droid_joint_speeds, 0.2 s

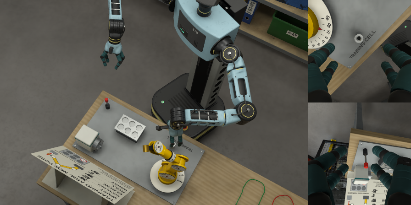R joints 72 63 -73 122 -106 72 114, 478 -172 1031, 34 24 -91, -58 82 0, 42, tips 19 -29 131, 19 29 131, -19 29 131, -19 -29 131. L joints 62 65 -58 104 81 -99 95, 463 325 1016, 0 0 -100, -50 -87 0, 81, tips 19 47 131, 19 -49 131, -19 -49 131, -19 49 131. Torso joints 756. Camera 1012 800 2837, -29 -33 -90, -80 60 3

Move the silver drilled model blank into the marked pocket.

[0.00, 0.00, 0.00, 0.00, 0.00, 0.00, 0.00, 0.63, 0.000, 0.000, 0.000, 0.000, 0.000, 0.000, 0.000, 0.000, 0.000, 0.000, 0.000, 0.000, -0.09, 0.00, -0.04, -0.02, -0.06, 0.11, -0.01, 0.46, 0.000, -0.040, -0.002, 0.000, 0.033, -0.001, 0.000, 0.033, -0.001, 0.000, -0.033, -0.001, 0.000]
